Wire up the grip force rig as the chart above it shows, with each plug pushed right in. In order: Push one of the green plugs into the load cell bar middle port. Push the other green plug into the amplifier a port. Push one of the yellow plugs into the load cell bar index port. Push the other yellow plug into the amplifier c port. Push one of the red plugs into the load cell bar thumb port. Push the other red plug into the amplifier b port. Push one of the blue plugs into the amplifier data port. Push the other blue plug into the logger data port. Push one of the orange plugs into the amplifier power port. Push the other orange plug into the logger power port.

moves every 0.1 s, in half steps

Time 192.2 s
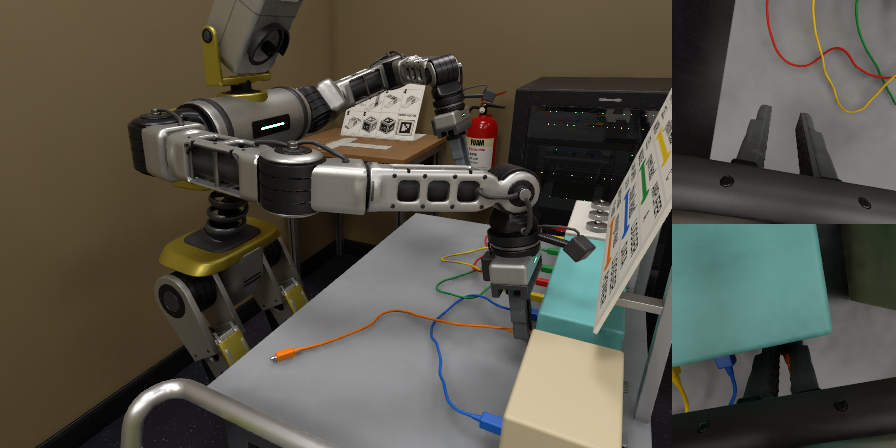C521 R565601394516598490448500415011e484542399 L570569508525596486449501414025e539520585

R497500502
hold
hold
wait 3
R498500501
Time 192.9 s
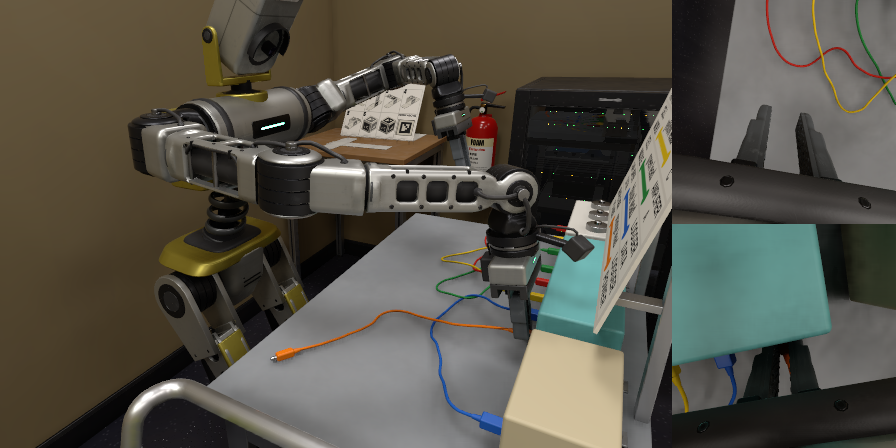C521 R565601394517598490448500415011e483542399 L570569507525596486449501414025e539520585

R498500501501500502515
hold
R500500500
hold
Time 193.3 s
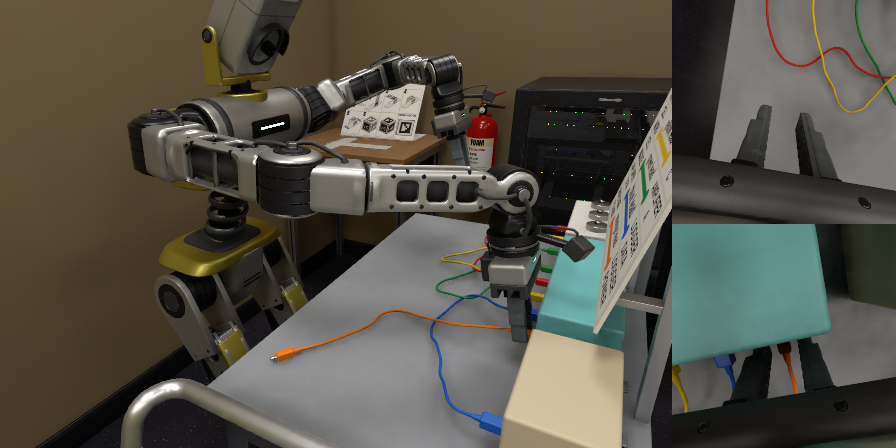C521 R564601394516598490448500415026e483542399 L570569508525596486449501414025e539520585

hold
hold
R497490502
R492476502500500500505
R487462506
